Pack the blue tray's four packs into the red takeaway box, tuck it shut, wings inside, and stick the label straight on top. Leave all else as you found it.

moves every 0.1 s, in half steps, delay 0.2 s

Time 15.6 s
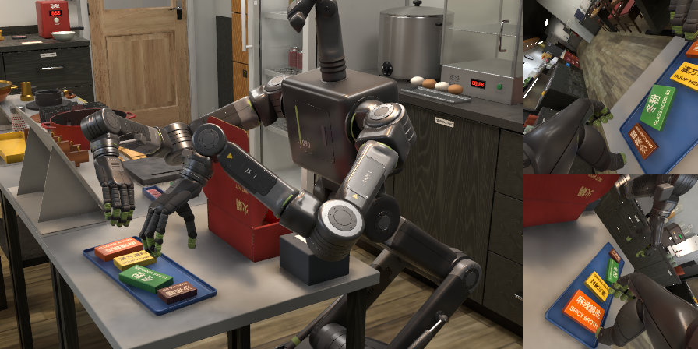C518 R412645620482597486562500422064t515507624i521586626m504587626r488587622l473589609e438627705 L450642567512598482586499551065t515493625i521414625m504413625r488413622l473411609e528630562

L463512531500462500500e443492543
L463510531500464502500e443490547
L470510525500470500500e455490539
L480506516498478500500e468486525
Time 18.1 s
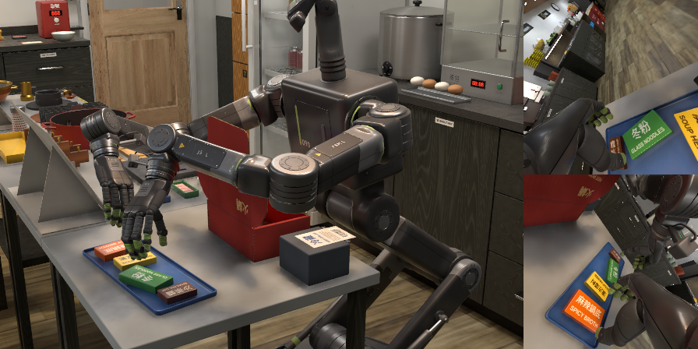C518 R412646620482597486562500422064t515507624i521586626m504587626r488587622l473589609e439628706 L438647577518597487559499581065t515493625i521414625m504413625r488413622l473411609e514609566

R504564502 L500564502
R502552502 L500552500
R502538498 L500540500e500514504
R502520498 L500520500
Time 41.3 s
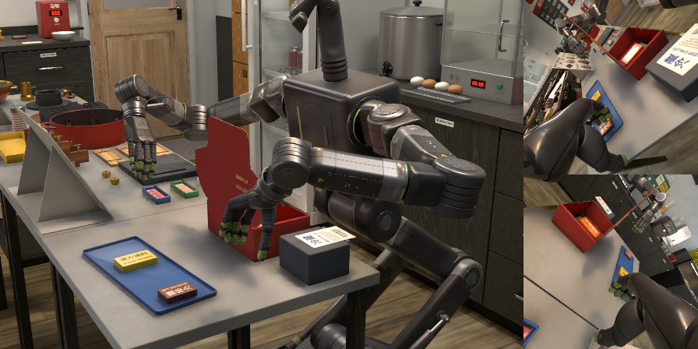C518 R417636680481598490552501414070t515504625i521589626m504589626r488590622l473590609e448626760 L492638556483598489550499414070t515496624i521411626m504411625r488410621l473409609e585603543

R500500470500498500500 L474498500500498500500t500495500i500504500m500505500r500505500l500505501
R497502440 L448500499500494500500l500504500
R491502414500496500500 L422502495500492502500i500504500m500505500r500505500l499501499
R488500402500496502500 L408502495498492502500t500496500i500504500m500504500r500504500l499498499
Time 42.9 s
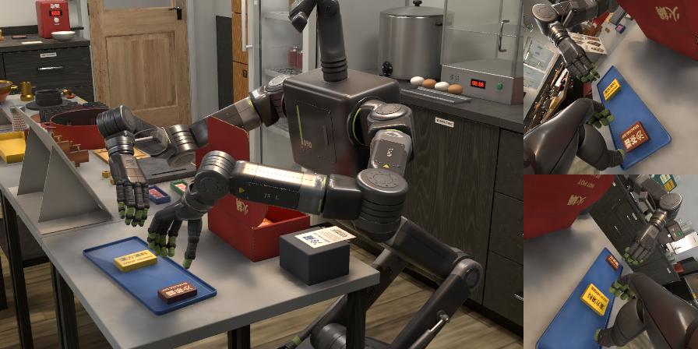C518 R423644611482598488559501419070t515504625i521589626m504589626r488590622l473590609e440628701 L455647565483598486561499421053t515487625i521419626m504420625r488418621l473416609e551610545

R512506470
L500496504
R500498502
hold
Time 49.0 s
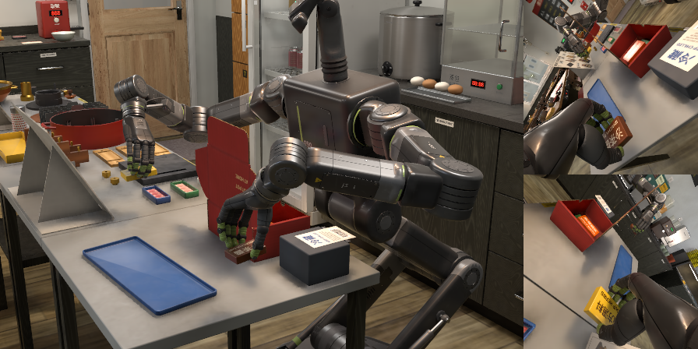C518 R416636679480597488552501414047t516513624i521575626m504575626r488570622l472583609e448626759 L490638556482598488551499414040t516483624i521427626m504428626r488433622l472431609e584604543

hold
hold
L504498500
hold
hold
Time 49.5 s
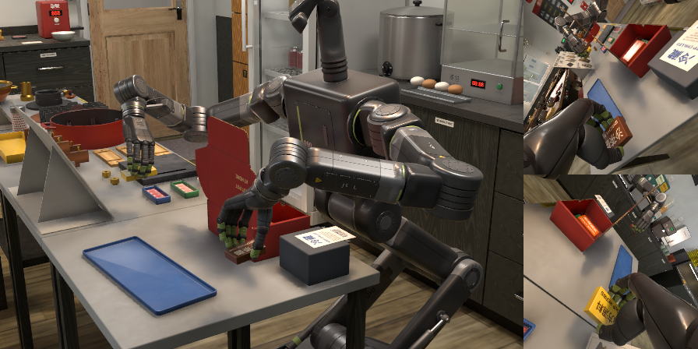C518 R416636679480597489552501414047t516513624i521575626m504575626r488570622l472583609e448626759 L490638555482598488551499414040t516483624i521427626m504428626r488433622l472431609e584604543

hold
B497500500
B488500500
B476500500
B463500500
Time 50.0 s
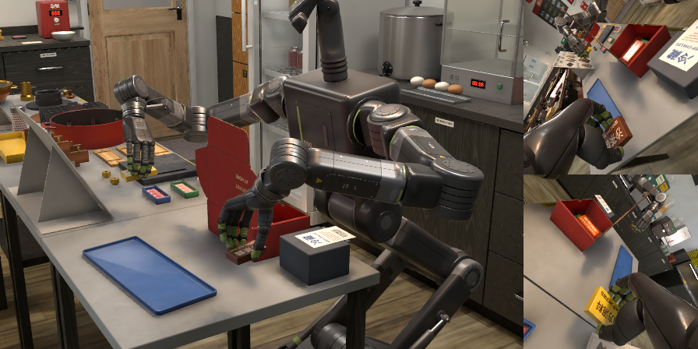C518 R416637680480597489552501414047t516513624i521575626m504575626r488570622l472583609e449626760 L491638556482598488551499414040t516483624i521427626m504428626r488433622l472431609e586604544

L508492506500500502500t499486498m500505498 B451500501
B442500501
L502498502 B437500501
B434501500
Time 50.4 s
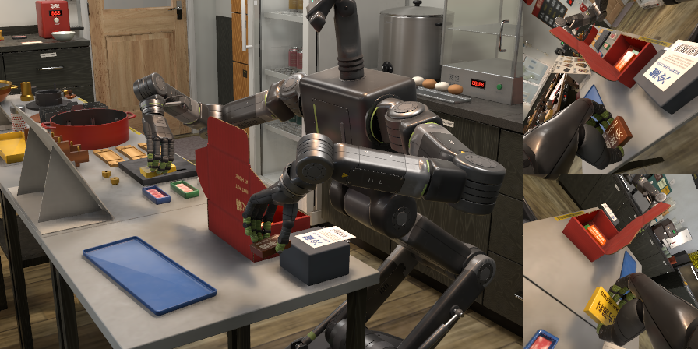C518 R433636689480597489552501414047t516513624i521575626m504575626r488570622l472583609e465626770 L508638566482598488551499414040t515483625i521428625m504428625r488433622l472431609e603604554

B433501500
B436500500
B441500501
B448500501
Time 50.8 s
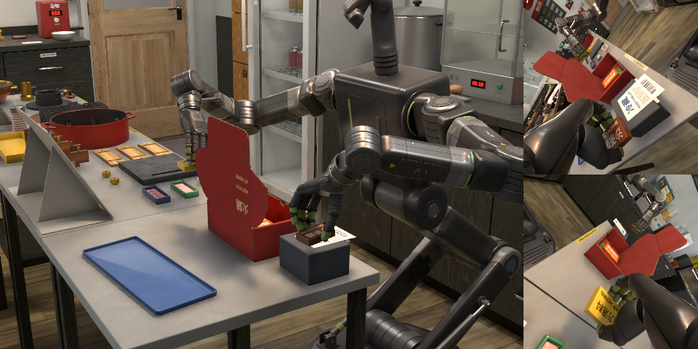C518 R457636703480597489552501414047t516513624i521575626m504575626r488570622l472583609e488626783 L532638580481598488551499414040t515483625i521428625m504428625r488433622l472431609e625604567

B459500500
B471500500
B484500500
hold
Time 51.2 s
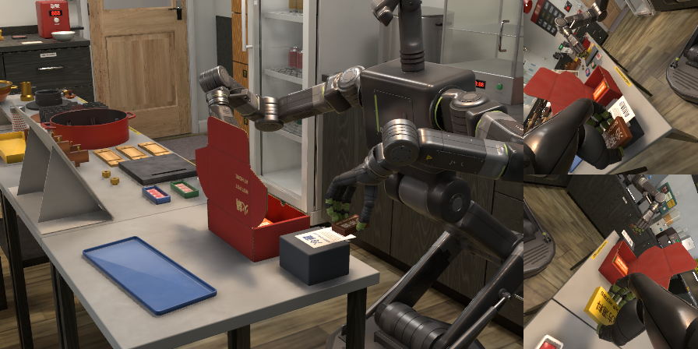C518 R473636713480597488552501415047t516513624i521575626m504575626r488570622l472583609e504626792 L548637589481597488551499414040t515483625i521428625m504428625r488433622l472431609e641604577

hold
Rt499518498i499488498m501494498r500498499l500499500
hold
hold
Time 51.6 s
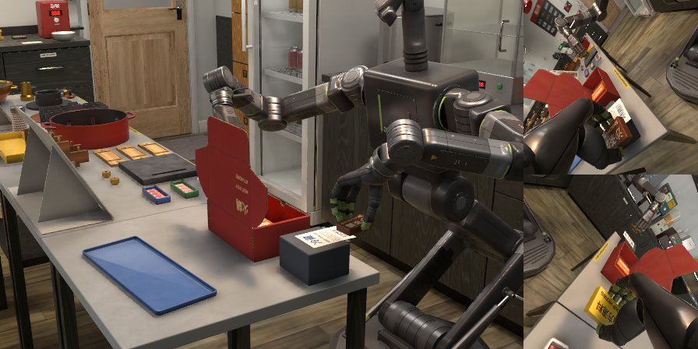C518 R472636713480597489552501415047t515513624i521574626m504575626r488570622l472583609e505627793 L548638589482598488551499414040t515483625i521428625m504428625r488433622l472431609e642604577

R516498474
R523500440
R529500410 Lt501486498i500508499
R529498400t501519498r500499500l500499500
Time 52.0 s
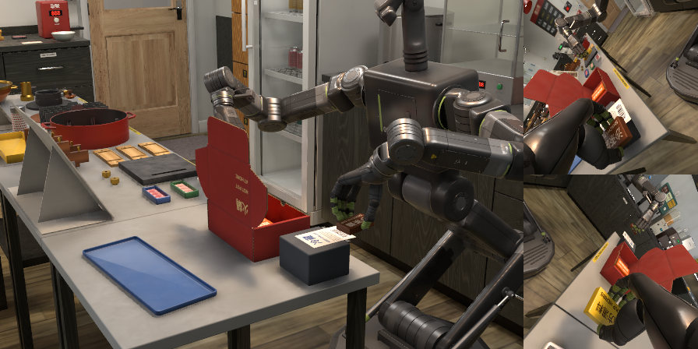C518 R475637707480597489552501415047t515512624i521574626m505574625r488570621l472582609e503628789 L548638590482598488551499414040t515483625i521428625m504428625r488433622l472431609e642604577

R529498396
R527496398
R527496400
R527494398
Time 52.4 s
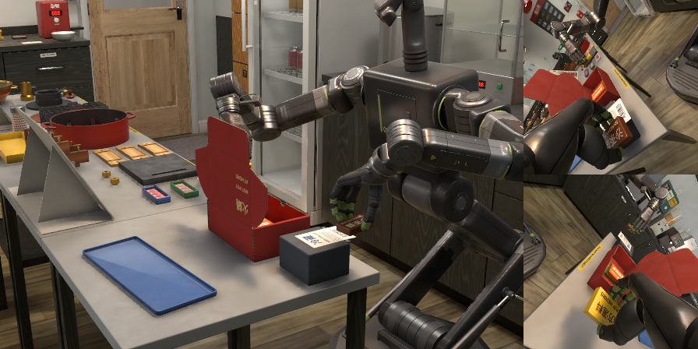C518 R480637686480597489552501414047t515513625i521574626m505574625r488570622l472581609e498630771 L548638589482598488551499414040t515483625i521428626m504428625r488433622l472431609e642604577

R529498400
R533500402
R535500402
R535498400t502519498l500499500
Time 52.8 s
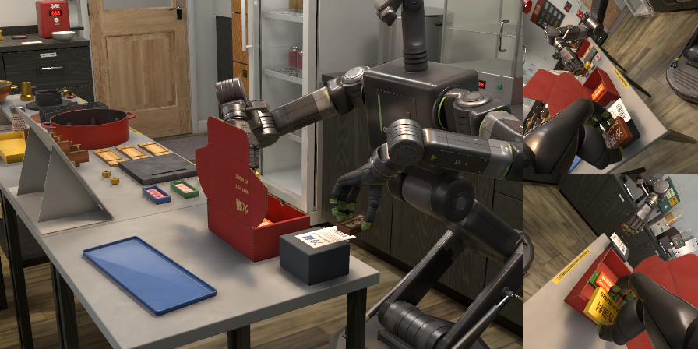C518 R486637665480597489552501415047t515513625i521574626m505574625r488570622l472581609e496630753 L548638589482598488551499414040t515483625i521428626m504428625r488433622l472431609e642604577

R533502400
R529512404
R515540432
R504566464
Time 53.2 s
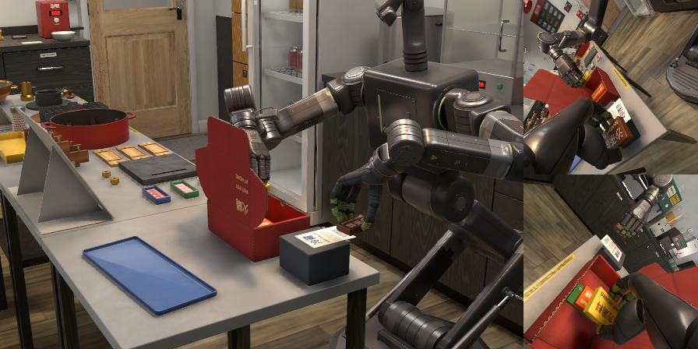C518 R492638643480597489552501415047t515513625i521574626m505574625r488570621l472581609e497628735 L548638589482598488551499414040t515483625i521428626m504428625r488433622l472431609e642604577

R498572490
R498556502t501519497m499494498l501499500
R500540506
R500532506
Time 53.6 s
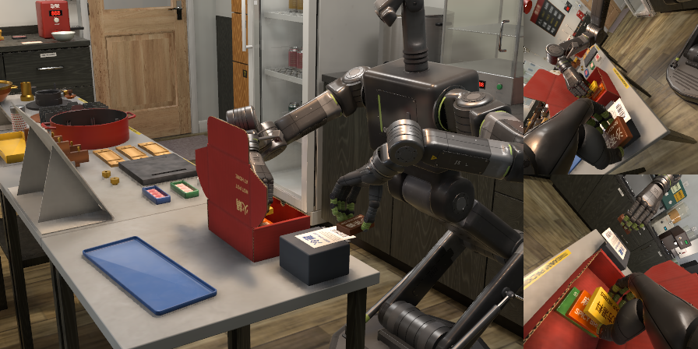C518 R492651638480597489552501414047t515513625i521574626m505574625r488570621l472580609e500634733 L548638589482598488551499414040t515483625i521428626m504428625r488433622l472431609e642604577

R500518504
hold
hold
Rt500510499i500494499m500497499
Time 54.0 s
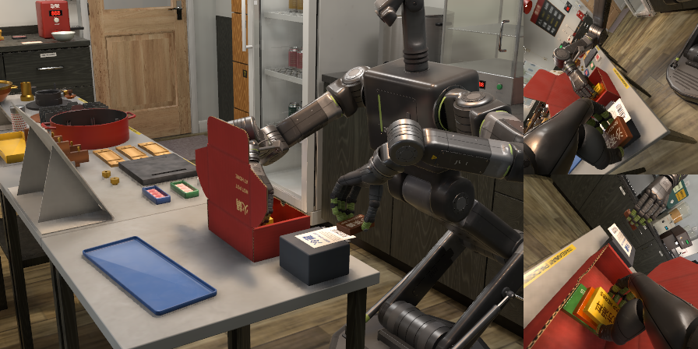C518 R492655639480597488552501415046t516513625i521574626m504574625r488569621l473580609e501636734 L548638589482598488551499414040t515483625i521428626m504428625r488433622l472431609e642604577

R500502502502500500500t500499500i500499500m500499500
Ri500501500m500501500r500501500l500501500
Rt500499500i500502500m500502500r500502500l500502500
R500500504t500499500i500503500m500503500r500504500l500503500
Rt500498500i500503500m500503500r500505501l500504500
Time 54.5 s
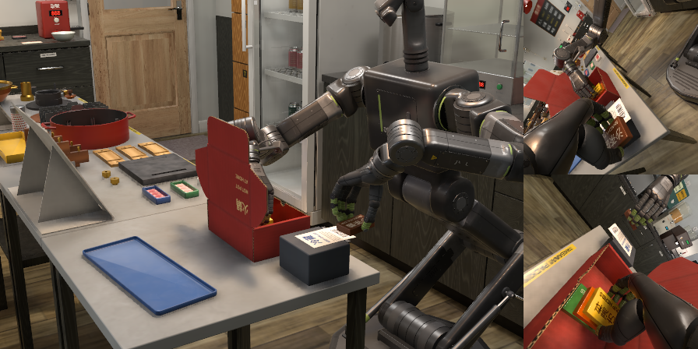C518 R492655638479597488552501415050t516510625i521575626m504575625r488569621l473580609e501636734 L548638589482598488551499414040t515483625i521428626m504428625r488433622l472431609e642604577

Rt500493500i500510500m500509500r500511501l500508500
Rt500494500i500510500m500510500r500519500l500507500
Rt499498500r500515500
Rr500507500
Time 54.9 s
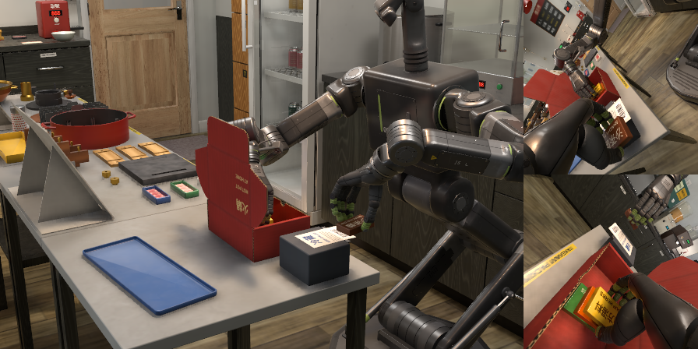C518 R492656639480597489552501415061t516506625i521583626m504582625r488578622l472588609e501636734 L548638589482598488551499414040t515483625i521428626m504428625r488433622l472431609e642604577

hold
Rr500498500
Rr500499500
hold
Rt500501500
R500484504
R502458504
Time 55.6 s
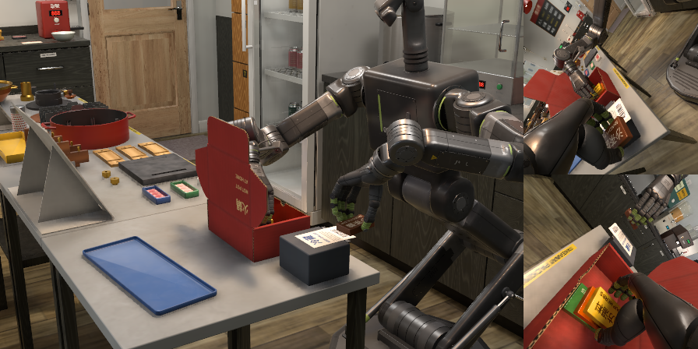C518 R492656639480597489552501415067t515506625i521587626m504587625r488588621l473590609e501636734 L548638589482598488551499414040t515483625i521428626m504428625r488433622l472431609e642604578

R502430508
R504412510
R502410518498506496500 L488498514
R496422526496518486500 L462498536
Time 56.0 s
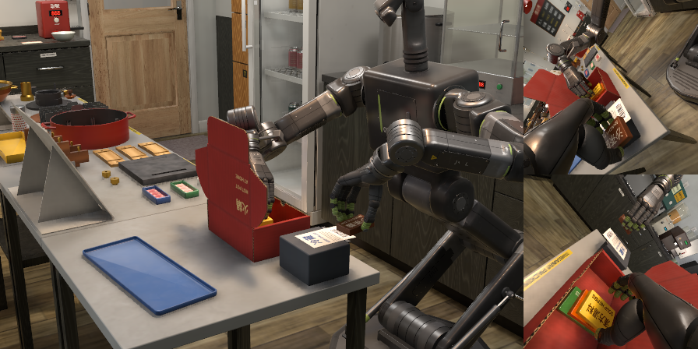C518 R493644640479597489552501415066t515506625i521587626m504587625r488588621l473590609e499631733 L548638589482598488551499414040t515483625i521428626m504428625r488433622l472431609e642604578

R486438538494528478500 L437498557
R479444544492530476500 L421496569
R477448550492530476500 L417496577
R479448552492530476500 L417496581e404506505
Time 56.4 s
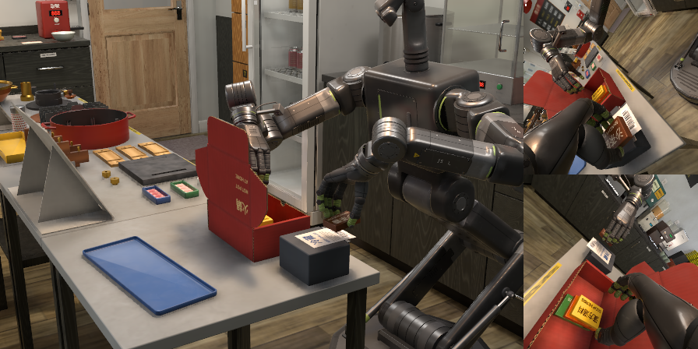C518 R491630646490599487537492407066t515506625i521587626m504587625r488588621l473590609e496628737 L537638599482598488551499414040t515483625i521428626m504428625r488433622l472431609e630606577

R479448552494532476500 L417496583t501484497m500505498r500502499e404500509
R477450550494532476500 L419494583t501482497i500509498m500506498e402498515
R477452548494532476500 L419496585t501480497i500510498e402502523
R477452544492530476500 L421498583e404500529
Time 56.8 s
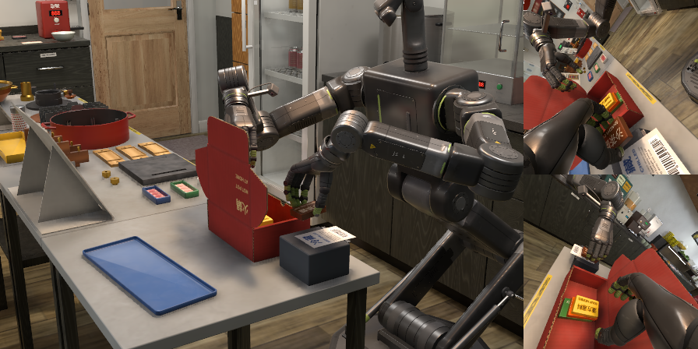C518 R486620656503598483513482402066t515506625i521587626m504587625r488588621l473590609e495627745 L520638615482598488551499414040t516483625i521428626m504428625r488433621l472431609e610607579

R476450538492530476500 L421498583r500501500
R474450534494530476500 L421498579t501481496
R472450528494532476500 L423504571
R474456518492530476500 L433522555
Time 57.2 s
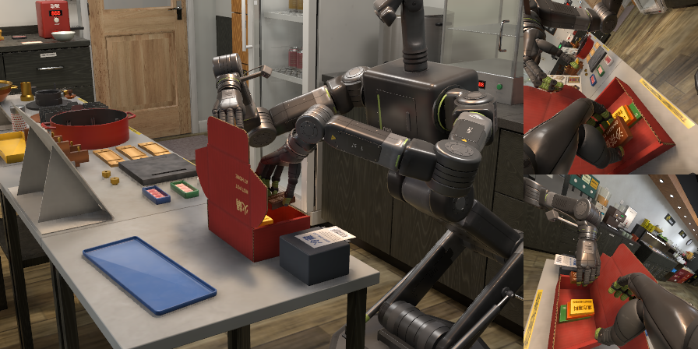C518 R481610664515596475488477403066t515506625i521587626m504587625r488588621l473590609e494626751 L503638632482598488551499414040t516483625i521428626m504428625r488433622l472431609e591607586

R474456510492532476500 L450540537
R476456502494532476500 L474552514
R478456496494530478500 L492550500e498522506
R476456492492530478500 L500544498t500484497i500509498e504518502
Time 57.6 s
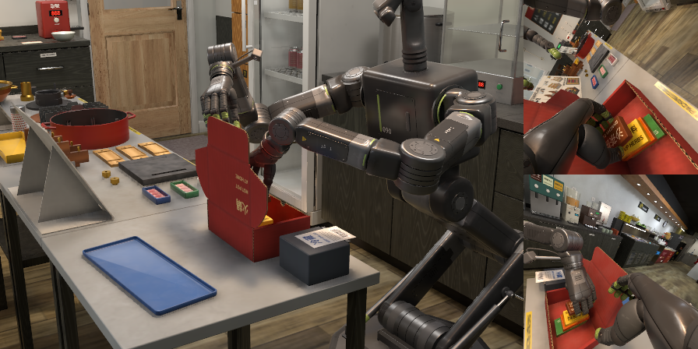C518 R475601667525590465462476410066t515506625i521587626m504587625r488588621l473590609e493623753 L492645641482598488551499414040t516483625i521427626m504428625r488433622l472431609e580610593

R472456492492530478500 L502530500t500487498i500508498m501505498
R470460492492532476500
R472460488494532476500
R474460484494532476500 Lt499486498
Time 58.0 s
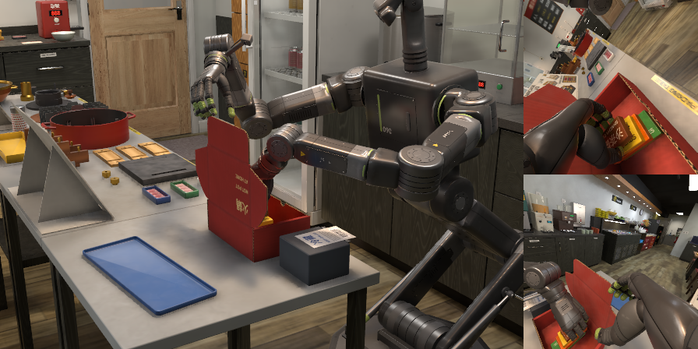C518 R469593665531583454441479422066t515506625i521587626m504587625r488588621l473590609e492619751 L491652641482598488551499414040t516483625i521428625m504428625r488433621l472431609e581613593

R474468478492530478500
R476484474492530478500
R480494476494526480500
R484502480496522486500
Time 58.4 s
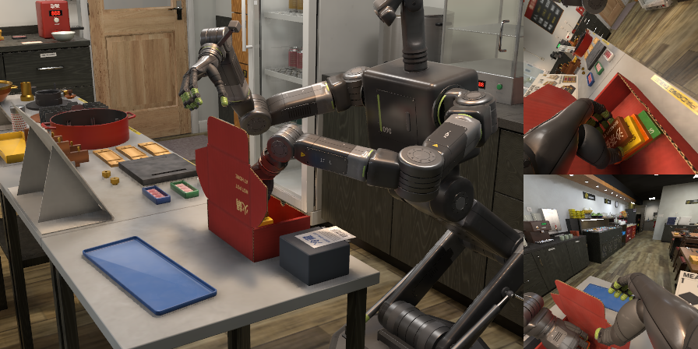C518 R463587661533575443422487438066t515506625i521587626m504587625r488588621l473590609e491616747 L492652640481598488551499414040t515483625i521428625m504428625r488433621l472431609e581613593

R490502488496514492500
R498502496498506496500
R502498500
hold
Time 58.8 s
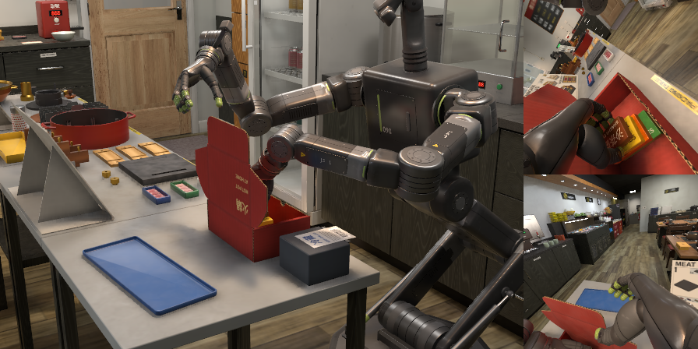C518 R460587658532571437415492447066t515506625i521587626m504587625r488588621l473590609e492617745 L492652640481598488551499414040t515483625i521428625m504428625r488433621l472431609e581613593

hold
hold
hold
R504496500
R504496498
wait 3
Lt500493499i500504499m500502499
Lt501500500i500501500m500501500r500501500
Lt500501500i500499500m500499500r500499500l500499500
Lt500501500i500498500m500498500r500498500l500498500
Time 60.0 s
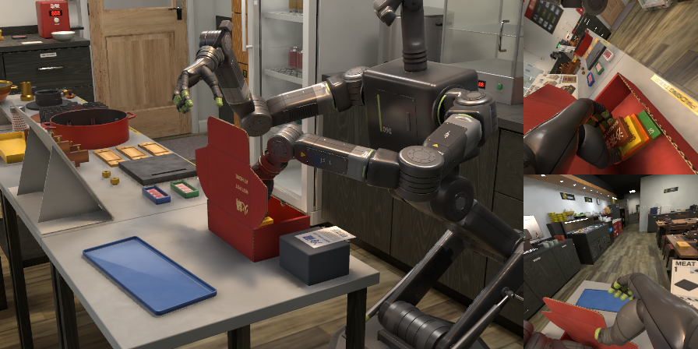C518 R461587658532571438415492447066t515506625i521587626m504587625r488588621l473590609e492617745 L492652640482598488551499414041t515484625i521428625m504428625r488433621l472431609e581613593

Lt500501500i500497500m500497500r500496500l500497500
Lt500502500i500497500m500497500r500496500l500496500
Lt500507500i500492500m500492500r500487500l501490500
Lt499505500i500492500m500491500r500487500l501487500
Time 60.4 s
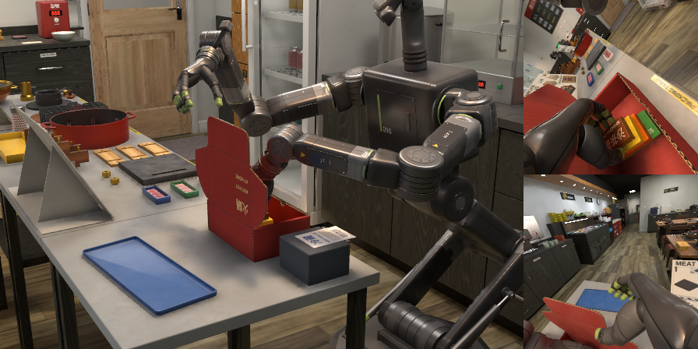C518 R461587658532571438415492447066t515506625i521587626m504587625r488588621l473590609e492617745 L492652640482598488551499414046t516486625i521425625m504425625r488431621l472429609e581613593

Lr500489500
hold
Lt500500499l500497500
Lr500499500
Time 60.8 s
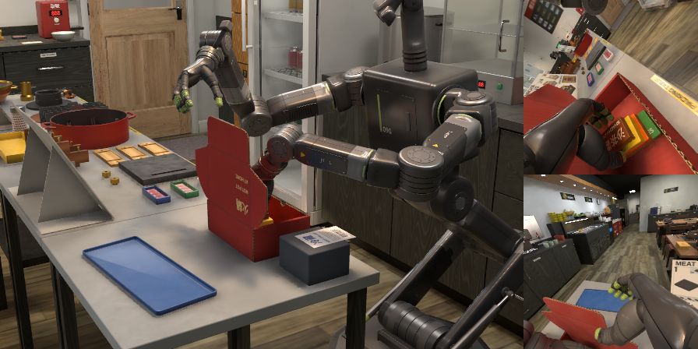C518 R461587658532571438415492447066t515506625i521587626m504587625r488588621l473590609e492617745 L492652640482598488551499414059t515491625i521417625m504417625r488417621l473416609e581613593

Lt500499500
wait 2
L502474502
L504450502
L512426502502498500500
L520420496506492500500
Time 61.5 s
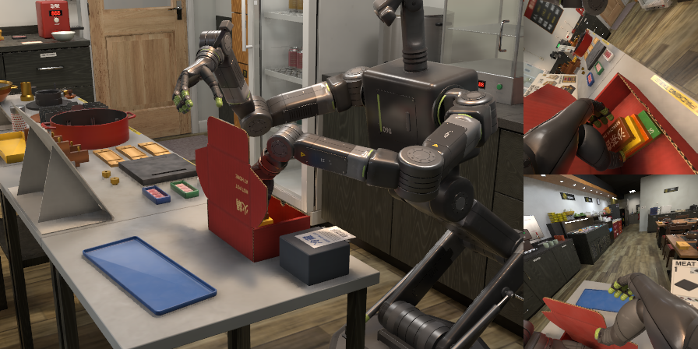C518 R461587658532571438415492447066t515506625i521587626m504587625r488588621l473590609e491617745 L492649641482598488551499414059t515490625i521417625m504416625r488416621l473414609e580611593

L528428482514482498500
L530442468520474496500
L532452462524472496500e548488469
L532452462524470498500
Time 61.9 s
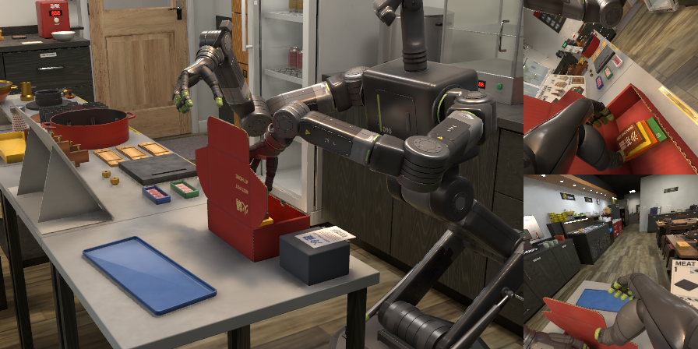C518 R461587658532571438415492447066t515506625i521587626m504587625r488588621l473590609e492617745 L496635639484598493558504419059t515490625i521417625m504416625r488416621l473414609e585606589

L532452460524470496500
L530452462524470496500
L532452462524470496500
L532452462524470496500
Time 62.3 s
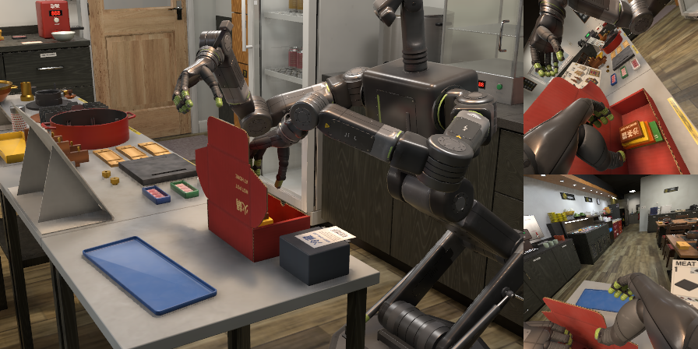C518 R461587658532571438415492447066t515506625i521587626m504587625r488588621l473590609e491617745 L502625631486599507574515435059t515490625i521417625m504416625r488416621l473414609e595604583

L530450460524470496500
L526448462524470496500
L520450464524470496500
L514450466524470496500
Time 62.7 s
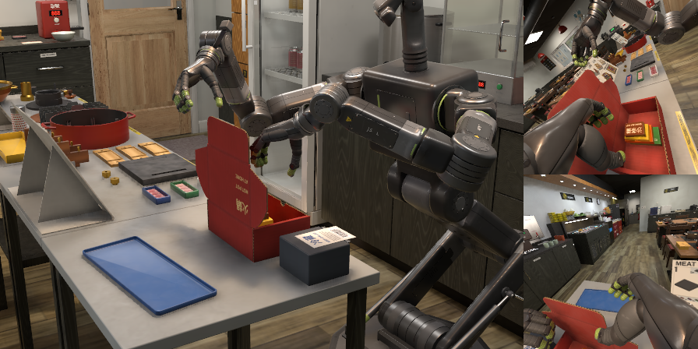C518 R461587658532571438415492447066t515506625i521587626m504587625r488588621l473590609e491617745 L508616623486597521587522456059t515490625i521417625m504416625r488416621l473414609e605602580

L508454468524468496500
L502458474524470498500
L494460476524470498500
L488460476524470496500e506482498
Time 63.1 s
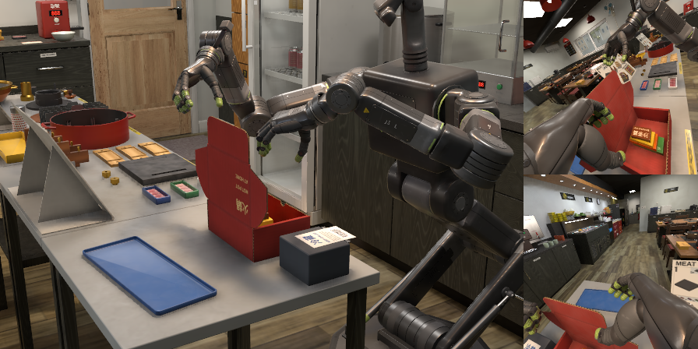C518 R461587658532571438415492447066t515506625i521587626m504587625r488588621l473590609e491617745 L510606617483592534595525480059t515490625i521417625m504416625r488416621l473414609e610600578

L484458476524470496500
L482458476524470496500
L480458476524470496500
L478460478524470496500
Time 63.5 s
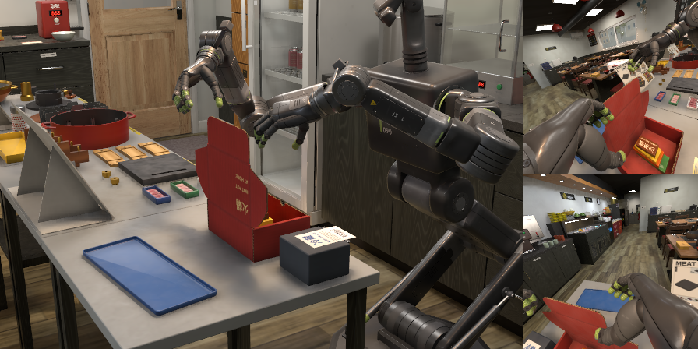C518 R461587658532571438415492447066t515506625i521587626m504587625r488588621l473590609e491617745 L507598612477586545597523505059t515490625i521417625m504416625r488416621l473414609e610596578

L476460478522468498500
L476462480522470498500
L474472484522470498500
L470488488522472496500
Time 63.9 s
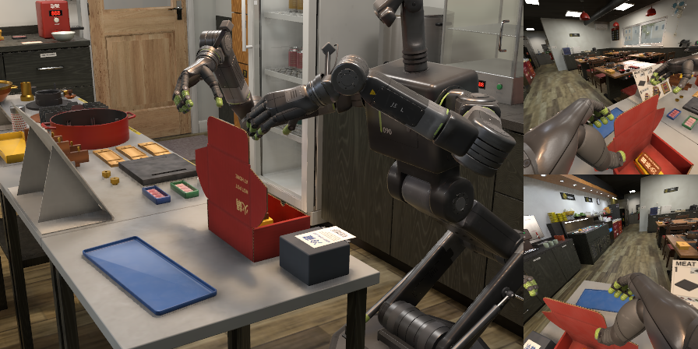C518 R461587658532571438415492447066t515506625i521587626m504587625r488588621l473590609e491617745 L501590608468578553594518530059t515490625i521417625m504416625r488416621l473414609e608593579

L472500494518476498500
L478504496514482498500
hold
L498500502
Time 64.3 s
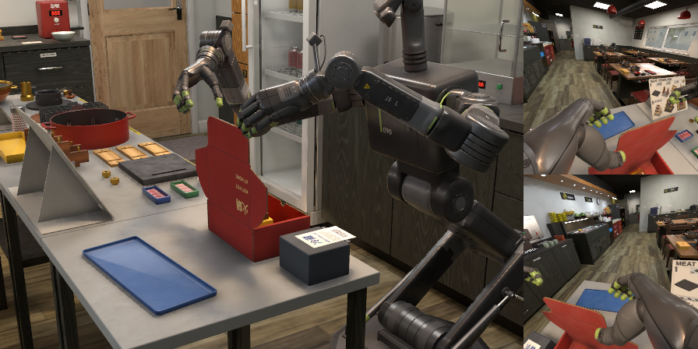C518 R461587658532571438415492447066t515506625i521587626m504587625r488588621l473590609e491617745 L495587606460571558587510549059t515490625i521417625m504416625r488416621l473414609e605592580

hold
L502498502
hold
Le492516502
Le480534506
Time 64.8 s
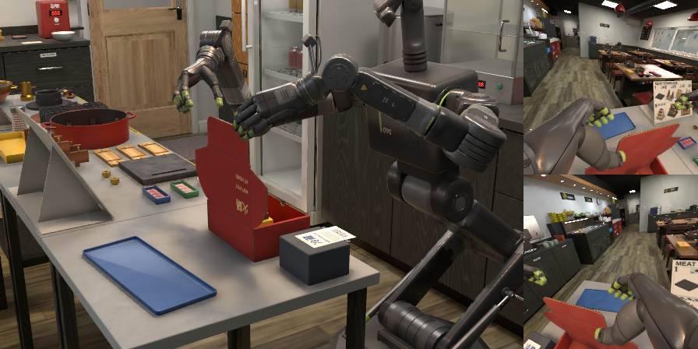C518 R461587658532571438415492447066t515506625i521587626m504587625r488588621l473590609e491617745 L494588606459570558586508551059t515490625i521417625m504416625r488416621l473414609e604592580

Le474546508
Le468550512
Le466550514
Le462550518
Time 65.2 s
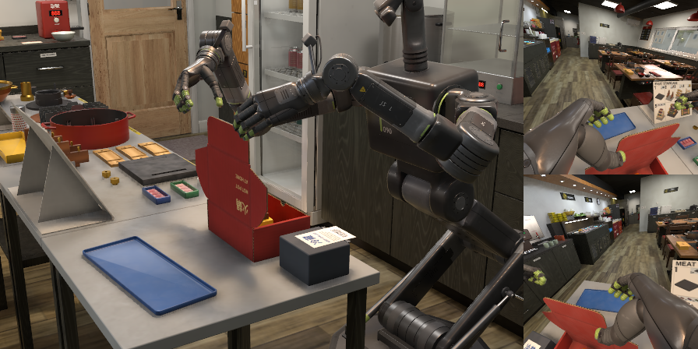C518 R461587658532571438415492447066t515506625i521587626m504587625r488588621l473590609e491617745 L494588605459570558586508551059t515490625i521417625m504416625r488416621l473414609e600600581

Le460548522
Le458546527
Le456542531
Le456542533
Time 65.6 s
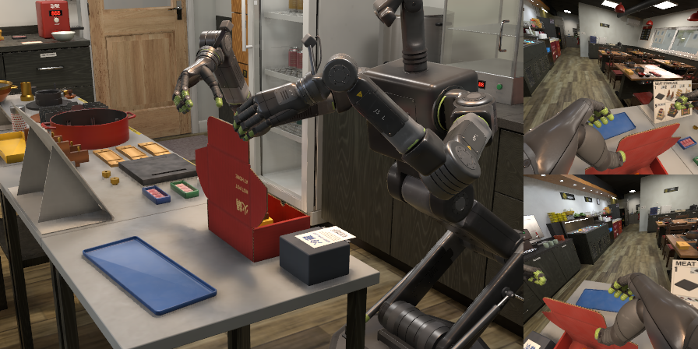C518 R461587658532571438415492447066t515506625i521587626m504587625r488588621l473590609e491616745 L494588605459570558586508551059t515490625i521417625m504416625r488416621l473414609e592610586

Le466528526
hold
R502496502
hold
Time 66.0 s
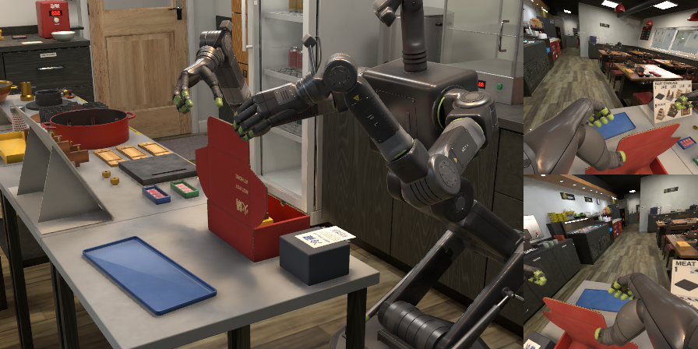C518 R461587658532571438415492447066t515506625i521587626m504587625r488588621l473590609e491617745 L494588606459570558586508551059t515490625i521417625m504416625r488416621l473414609e586616590

hold
R510514488m500498500r500498500l500499500 L492514516t500499500i500502500m500501500r500502500l500501500
R518532474t500505500i500495500m500493500r500493500l500494500 L482530530t500493500i500507500m500507500r500507500l500507500
R524542462t500510500i500490500m500488500r500488500l500489500 L476542538t500489500i500512500m500512500r500512500l500511500
R522540460t500510500m500488500r500488500l500489500 L476540536t500489500i500511500m500512500r500511500l500511500
